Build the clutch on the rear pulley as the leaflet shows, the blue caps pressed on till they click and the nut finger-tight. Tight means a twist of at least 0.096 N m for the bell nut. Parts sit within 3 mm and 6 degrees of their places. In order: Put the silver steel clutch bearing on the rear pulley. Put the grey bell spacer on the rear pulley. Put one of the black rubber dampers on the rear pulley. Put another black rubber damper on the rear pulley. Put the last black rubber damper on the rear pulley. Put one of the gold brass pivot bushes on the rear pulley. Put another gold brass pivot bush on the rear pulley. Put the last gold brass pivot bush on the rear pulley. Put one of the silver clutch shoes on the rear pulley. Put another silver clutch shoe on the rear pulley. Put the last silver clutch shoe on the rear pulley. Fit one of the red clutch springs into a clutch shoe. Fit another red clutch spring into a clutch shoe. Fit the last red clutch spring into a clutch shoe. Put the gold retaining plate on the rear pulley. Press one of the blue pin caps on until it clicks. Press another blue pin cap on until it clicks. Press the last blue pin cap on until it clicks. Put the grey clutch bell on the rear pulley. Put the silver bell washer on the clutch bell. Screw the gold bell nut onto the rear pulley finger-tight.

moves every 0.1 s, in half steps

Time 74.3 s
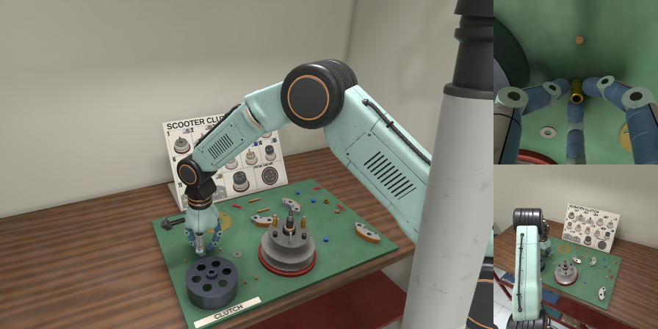C528 R475652412500600500502500600014t500485646i514508647m487507647e533535377

Ri495498500m505497500
Rt500505500i495498500m505497500
Rt500501500i498499499m503499499
Rt500504498i494496496m506496496
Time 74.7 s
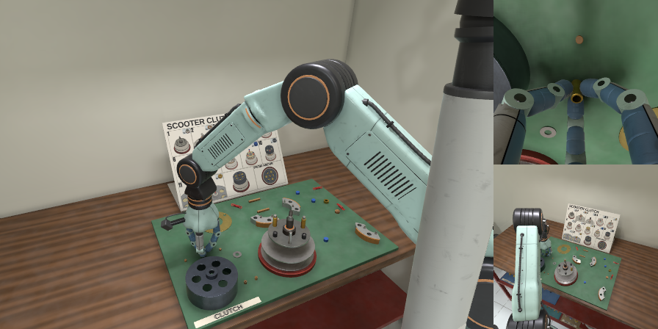C528 R475652412500600500502500600009t500488647i512507648m490506648e533535377

Rt500505497i492495495m508495495
hold
Ri493496496m507497496
R500498500t500505497
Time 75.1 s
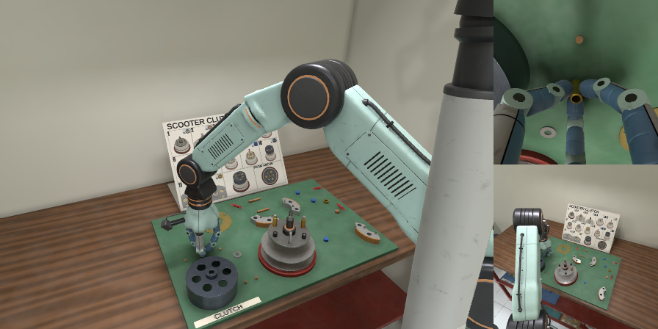C528 R475652412500600500502500600007t500488647i511506647m491505647e533535377

R499492499
R499482499
R501466499
R510452496
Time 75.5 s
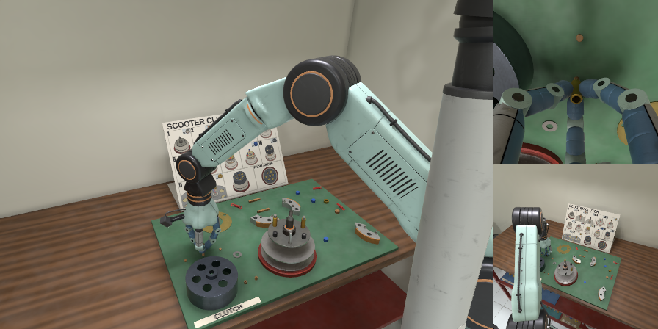C528 R475648412500600500502500600007t500488646i511506646m491505647e534532376

R531436494
R554424491
R573428488500502500500
R588438485
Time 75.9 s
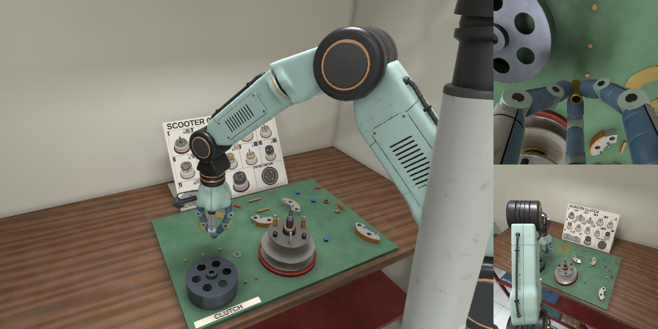C528 R485633410499600501503499600007t500488646i511506646m491505647e546520371

R595452484499502499500
R596462483499504499500
R600466481499504499500
R600468481500504497500
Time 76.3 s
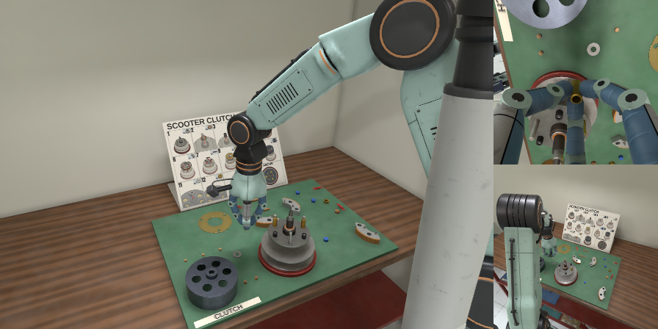C528 R507624406499600500505500600007t500488646i511506646m491505647e562508364

R598470487500504497500
R590472491
R576482491499502499500
R558494493
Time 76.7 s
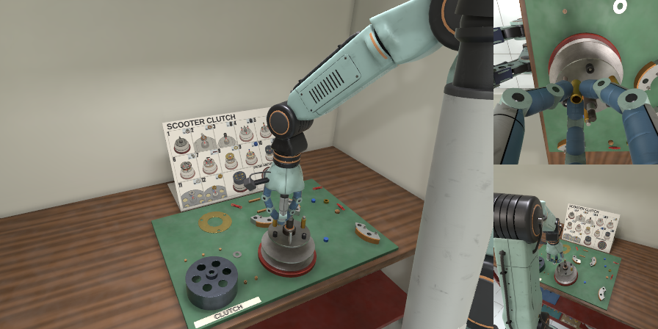C528 R526618403499600500507500600007t500488646i511506646m491505647e576501355

R534508497i494495496
R513516499
R503514500500500497500
hold
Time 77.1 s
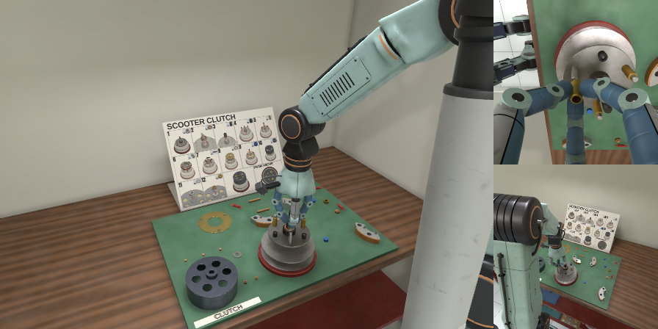C528 R531620403500600500507500600007t500488646i512506646m491505647e577501355

hold
hold
R501506499
R504510499
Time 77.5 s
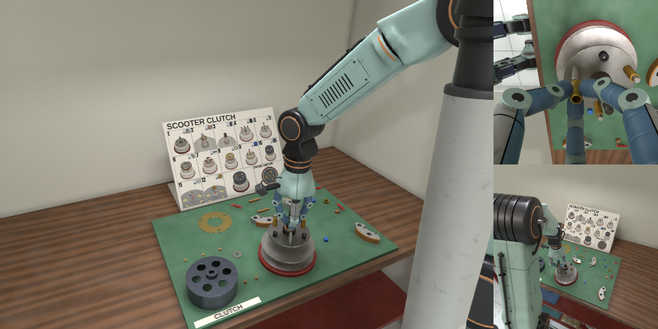C528 R531621402500600500507500600007t500488646i512506646m491505647e577501355

R504512499
R501514499
R500520497
R500528497
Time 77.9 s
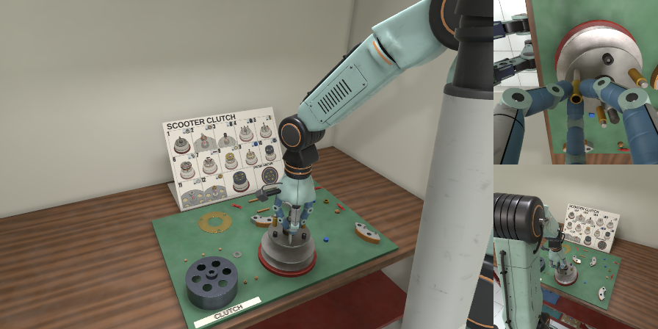C528 R531625402500600500507500600007t500488646i512506646m491505647e575502357

R501534499
R501536499
R500526497
R501516499t500503499i495497498m505498498
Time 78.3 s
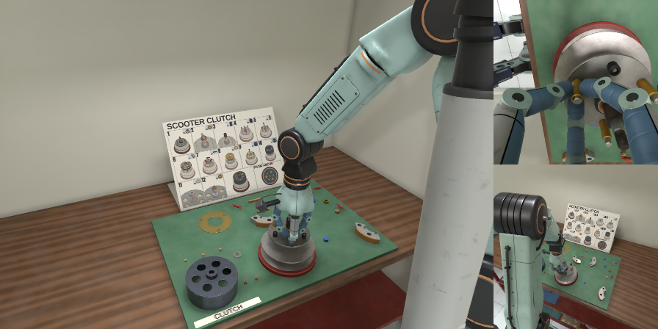C528 R531631402500600500507500600007t500489646i512506646m491505647e572503360

R501506499t500501499i498499499m502499499
Rt500499500i501500500m499500500
Rt500496500i503501500m497501500
Rt500495500i503502499m496502499
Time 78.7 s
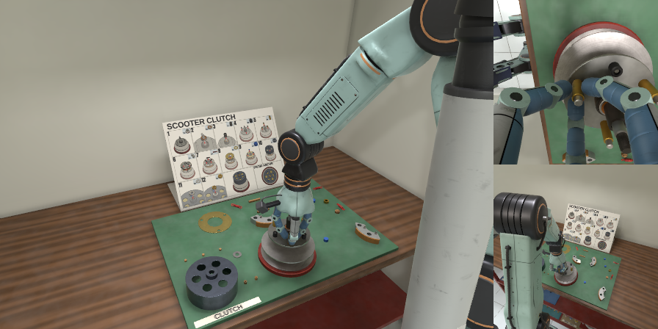C528 R532632402500600500507500600012t500486646i514508647m490506647e572504361

Rt500497500m497502500
Rm497502500
Rt500499500m497502500
hold
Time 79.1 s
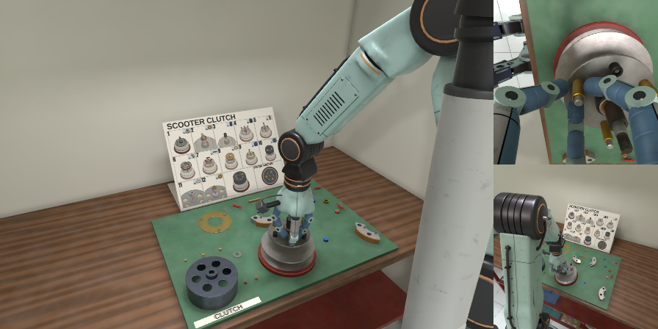C528 R532632402500600500507500600018t500484646i516509646m486508646e572504361

Rt500498501i500500501m498501500
hold
hold
R501476501
R501446504
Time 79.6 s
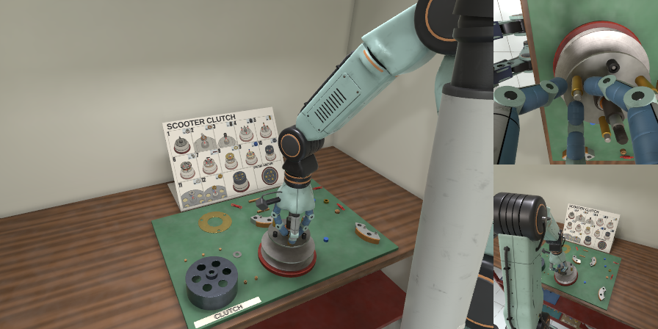C528 R532628402500600500507500600020t500482647i516509647m485509646e573503360

R503422514
R503416534t500494500i505503500m495503500
R509440568t500482500i515509500m484509500
R513474598499496499500t500478500i519511500m481511500
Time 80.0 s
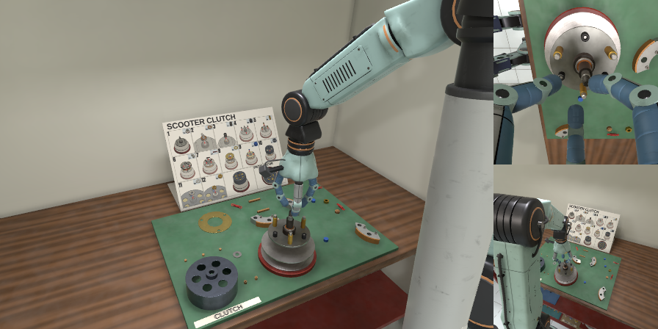C528 R533613413500600500507500600040t500471647i524513647m477514646e578501355

R513508609499494499500
R513528606500492500500
R515536605503492500500
R515538605503492500500
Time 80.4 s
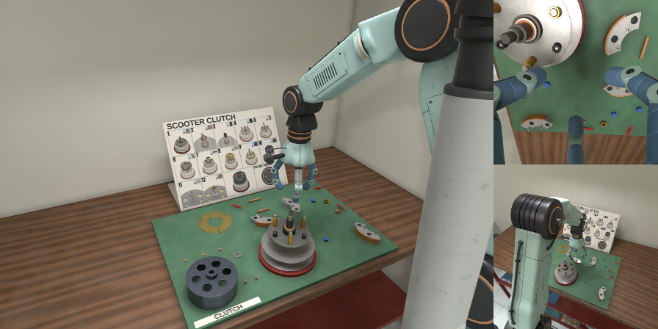C528 R536619436500600499501501600065t500459647i535520647m465520646e572507371

R515544605501492499500
R515550602501492499500
R513558595503494500500
R509566585503496500500
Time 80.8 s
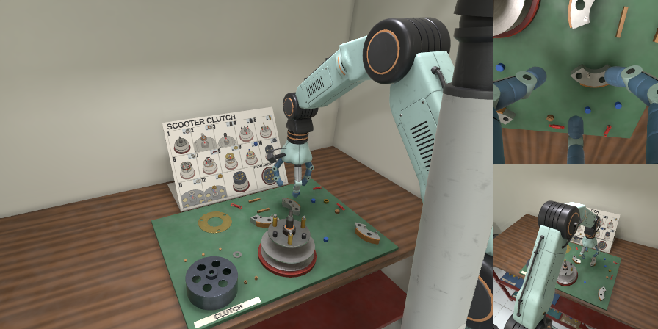C528 R539630458500600499496501600065t500459647i536520647m465520646e568520388

R507568564
R507566544
R504552524
R500536508
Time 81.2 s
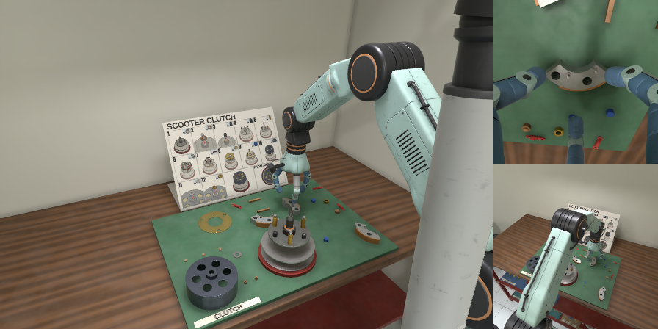C528 R541642466501600499495501600065t500459647i536520647m465520646e566530399

R499518501
hold
hold
hold
R499518499
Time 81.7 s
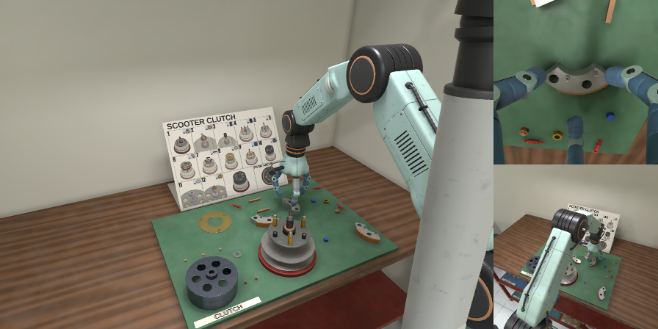C528 R541644466501600500495500600065t500459647i536520647m465520646e566531400

R496536499
R497542500
R501536501
R501524501
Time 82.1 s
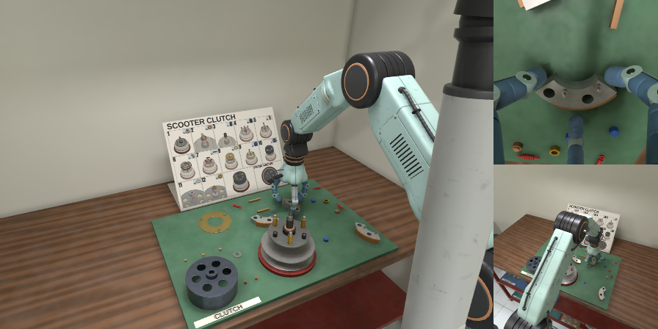C528 R540652466501600500495500600065t500459647i536520647m465520646e565535402

R500512500
hold
R500500500
Rt500505500i495497500m504498500
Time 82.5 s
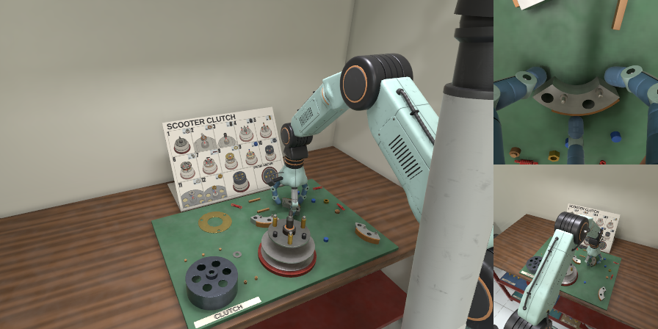C528 R540653466500600500495500600065t500459647i535520647m465520646e565536403

hold
Rt500506500i495497500m504498500
Rt500506500i495497500m504497500
Rt500505500i496498500m504497500
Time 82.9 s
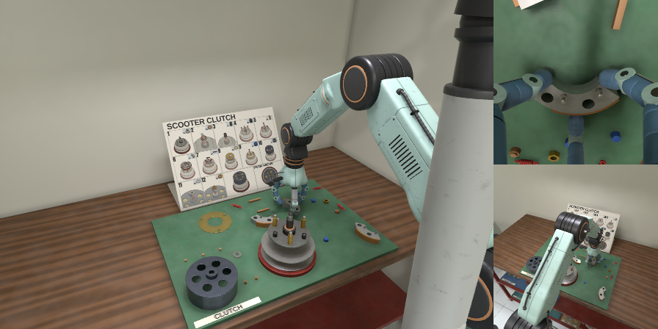C528 R540653466500600500495500600053t500466647i530517647m469518647e565536403

Rt500501500i499500500m504497500
Rt500505498i493496497m506497498
Rt500510496i487493495m512493496
Rt500515495i482490493m517490494
hold
Rm517490494
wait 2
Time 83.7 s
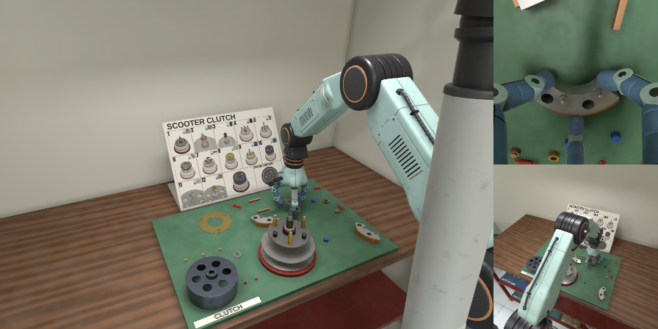C528 R540653466501600500495500600050t500468646i528516646m470517646e565536403

R503486500
R503472497
R500450489
R497432475
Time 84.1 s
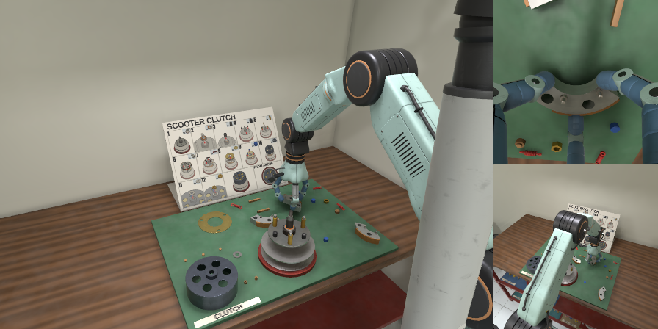C528 R540648465500600500495500600050t500468646i528516646m470517646e566532400

R491422452500492500500
R487426434500484500500
R488434421499472501500
R490444414497460500500
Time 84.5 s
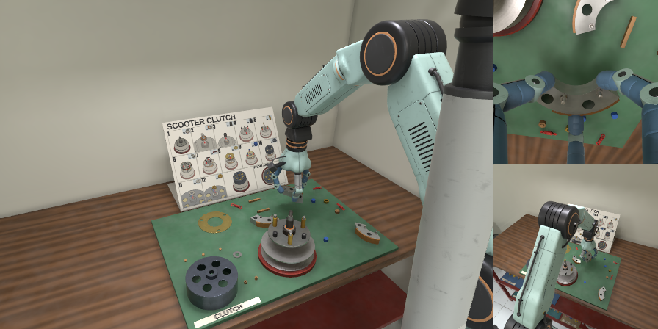C528 R538632452500600501483499599049t500468646i528516646m470517646e568519387

R490450408499454499500
R490458408499454499500
R490458411499456499500i483493494m517490493
R493460417497460500500
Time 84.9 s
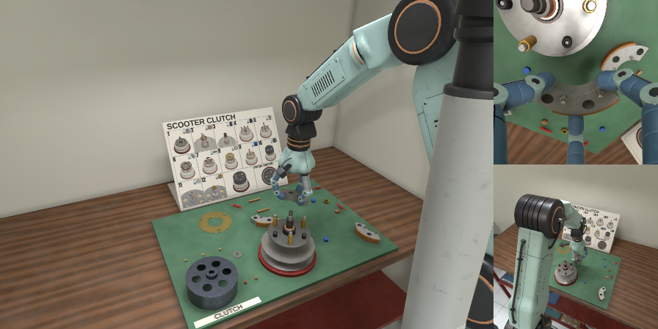C528 R536623434500600501454499589049t500468646i528515646m470517646e572508371

R495474434497472500500
R496492451500486500500
R494508472500494500500
R497518489
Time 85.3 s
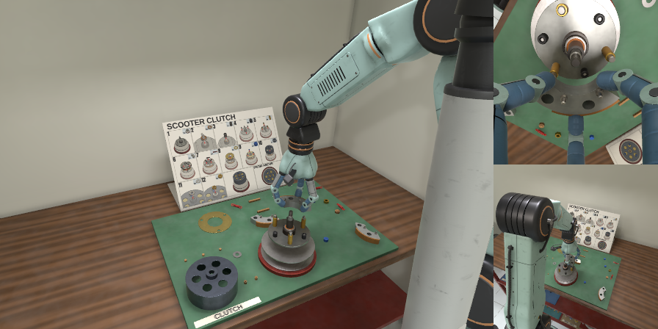C528 R535619420500600501439499579049t500468646i528516646m470517646e574504363

R500514500497500500500
hold
R500498500
hold
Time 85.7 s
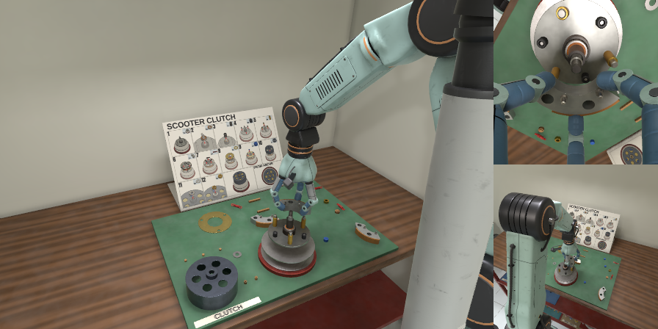C528 R535621420500600500439500579049t500468646i528516646m470517646e574504364

hold
R499504499503498500500
R497510494504496499500
R497512494504498499500
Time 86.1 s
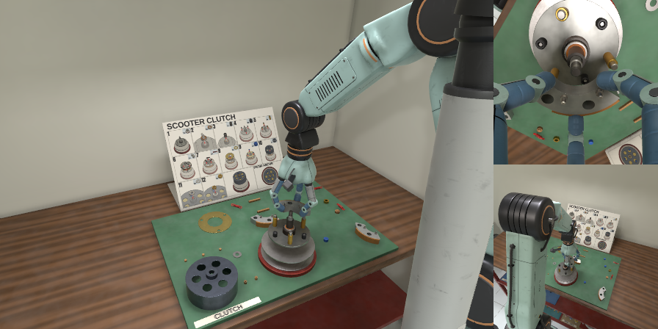C528 R535622420500600501438499578049t500468646i528516646m470517646e573504364

R500512497
R503514500
R501516501
R500516500
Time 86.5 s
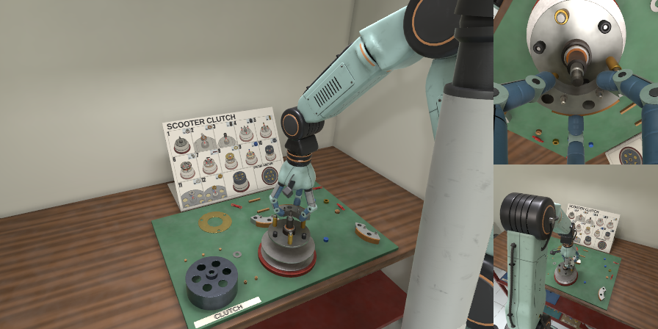C528 R535626420501600502438499578049t500468646i528516646m470517646e572505365

R500512500t500509497i487495496m513492495
R500506500t500503499i495498499m505497499
Rt500499500i501500500m499500500
Rt500497500i503501500m498501500
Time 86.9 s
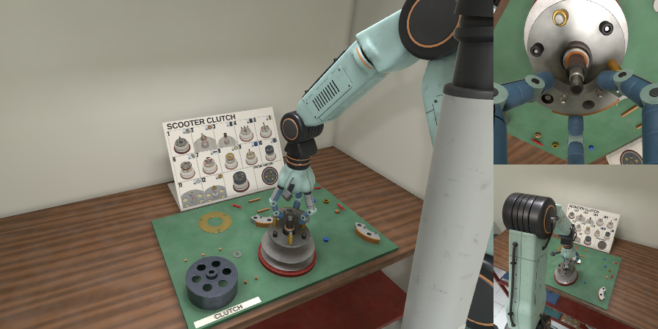C528 R535628420501600502438499578051t500467646i529516646m469518647e571506366

Ri502501500
Rt500498500m500501500
Rt500498500i501501500m501500500
R500498500i501501500m501500500
R500494500
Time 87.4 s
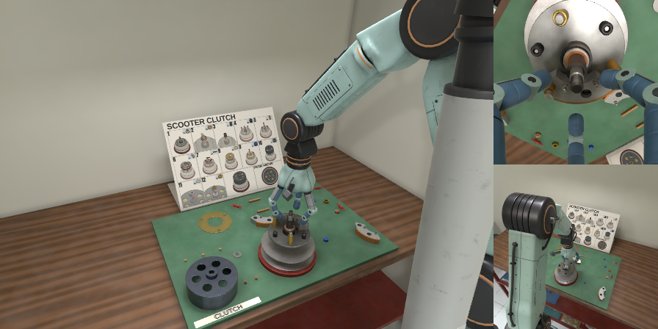C528 R535627419501600502438499578056t500464646i531518646m469519647e572506366

hold
hold
hold
R513484501
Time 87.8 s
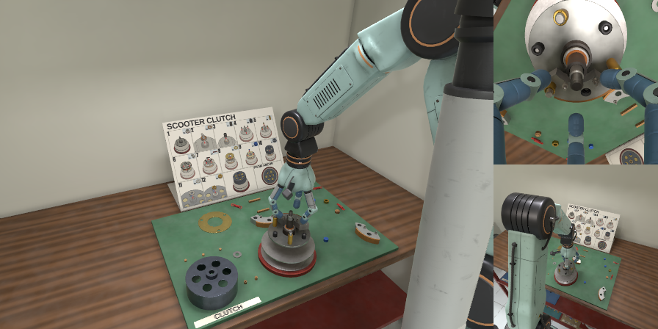C528 R535627419501600502438499578056t500464646i531518646m469519647e572505366

R530470507500498500500t500495500i504503500m496502500
R558476515500492500500
R585490525499486499500i504502500
R596504528499480499500
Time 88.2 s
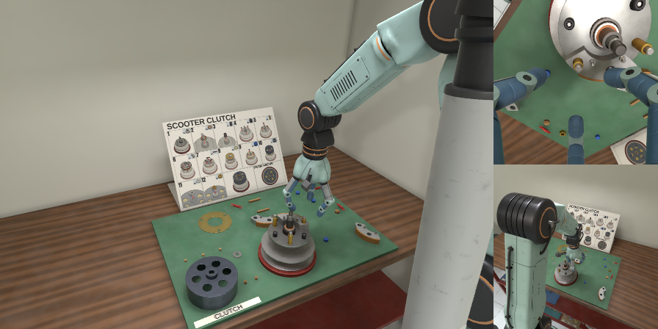C528 R547622423500600502433499575064t500459646i535520646m466520647e577503363

R601514526499474499500
R602520525499472499500
R602522525499474499500
R602526525499474499500
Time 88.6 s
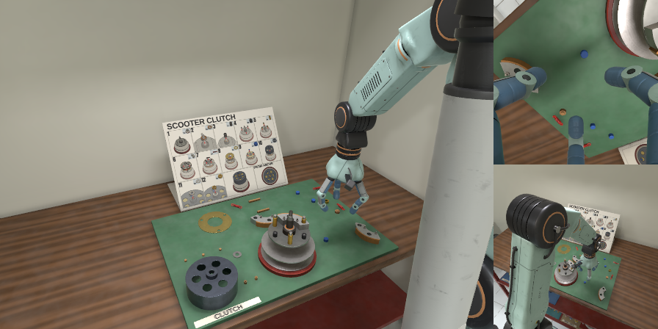C528 R566625428500600501421499562065t500459646i535520646m465520647e583504366

R601528524499474499500
R592534521499480499500
R578540518500486497500
R558548515
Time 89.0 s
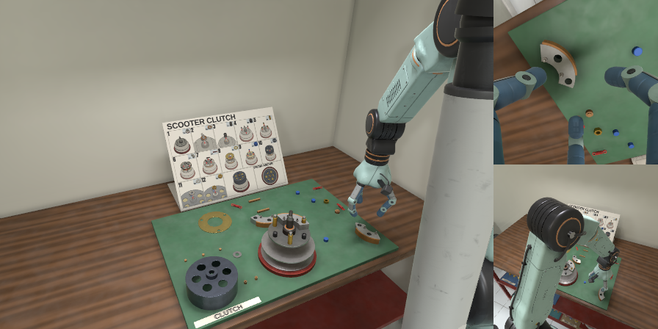C528 R589633433499600499412500547065t500459646i535520646m465521647e588507374

R538554513501498499500
R520546506
R507530501
R501514499
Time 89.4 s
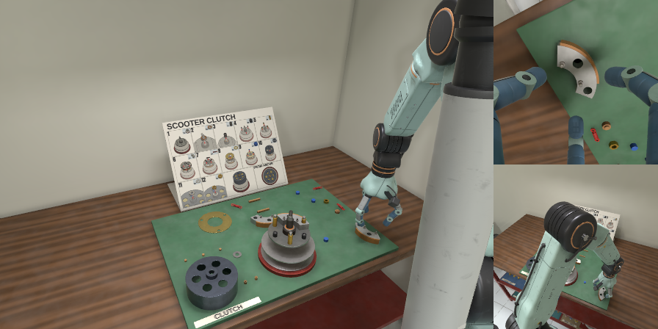C528 R595643435500600500411500546065t500459646i535520646m465521647e590511382

hold
hold
R499520501
R499538501
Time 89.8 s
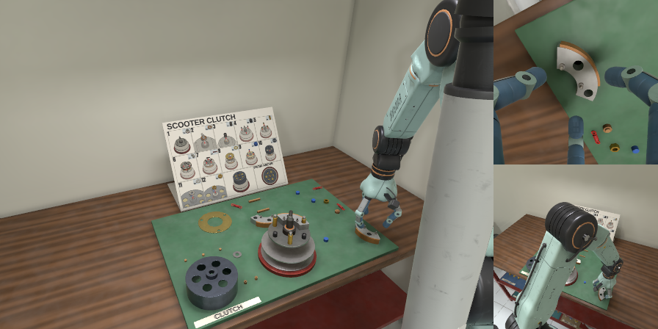C528 R595645435500600500411500546065t500459646i535520646m465521647e590512384

R500544500
R503538497
R504526499
R503512500
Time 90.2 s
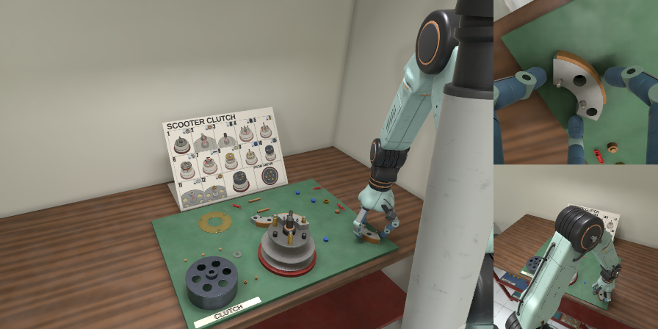C528 R595653434500600500411500546065t500459646i535520646m465521647e590516389

R500504500
hold
R500500500
Rt500505500i495497500m504497500
Rt500510500i491495500
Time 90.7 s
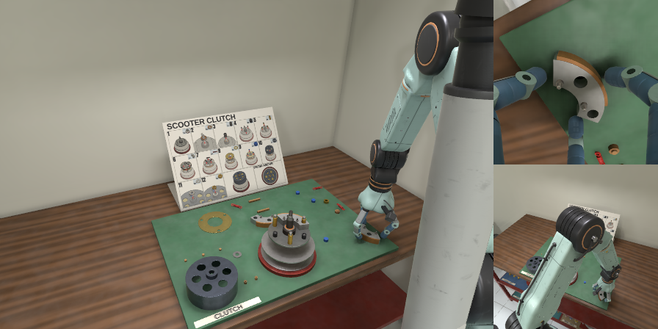C528 R595654435500600500411500546064t500460646i535520646m465520647e590517390

Rt500506500i496498500m504497500
Rt500504500m504498500
Rt500503500i501501500m504498500
Rt500502500i496498499m503499499
Rt500506498i489494497m509495497
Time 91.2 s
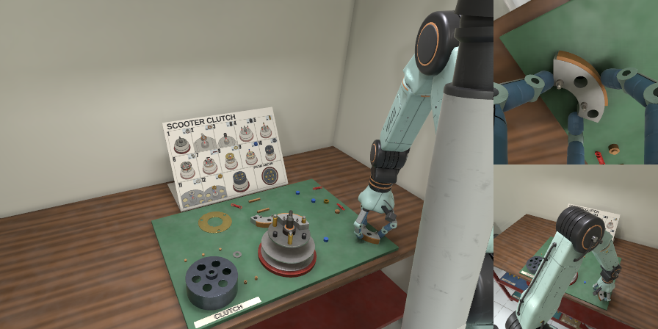C528 R595653435500600500411500546053t500467646i531518647m470517647e590516390

Rt500511496i483490494m515491494
Rt500512496i482490494m516491494
hold
Ri483490494
hold
Rm516493495
R500498500
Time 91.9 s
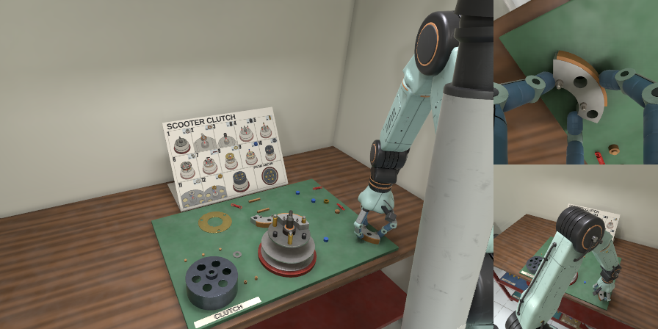C528 R595654435500600500411500546049t500469646i530517646m471516646e590517390

R500486500
R497470500
R483446494
R463424489
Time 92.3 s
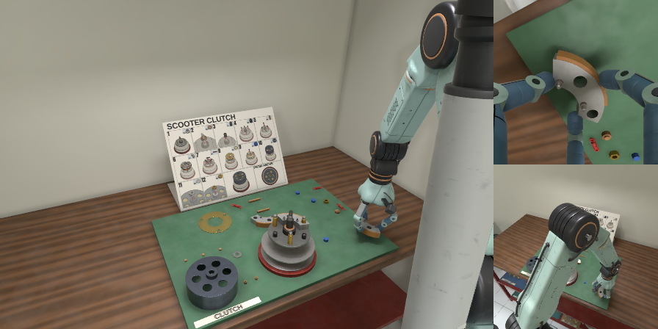C528 R593645434500600500411500546049t500469646i530517646m471516646e589513385

R441420483500502500500
R424428481500508500500
R414438476499514501500
R414448471499520501500
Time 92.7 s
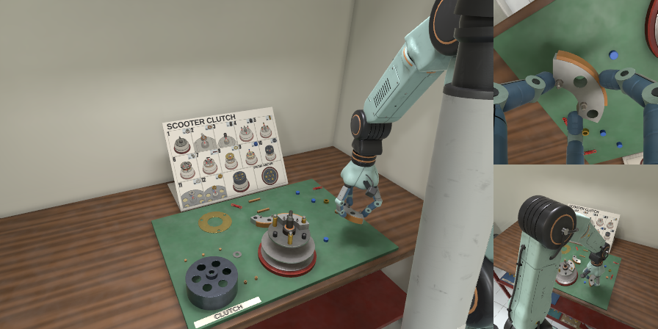C528 R576630429500600500415500553049t500469646i530517646m472515646e584505370

R409454469499524501500
R407456469499522501500
R404454469499522501500
R401454469499524501500m515494495
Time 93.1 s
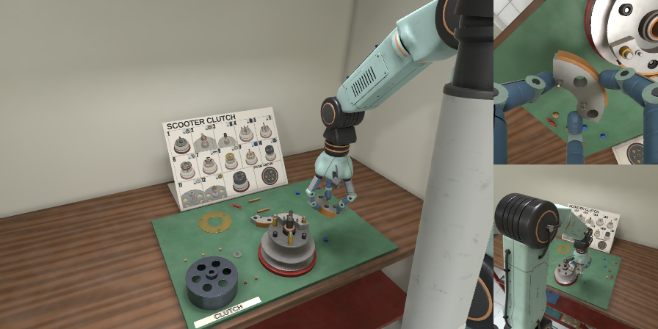C528 R558621423501600500424500565049t500469646i530517646m472515646e581502361

R402456468499524501500
R405460471500522503500
R416474476500518503500
R431488479499514501500
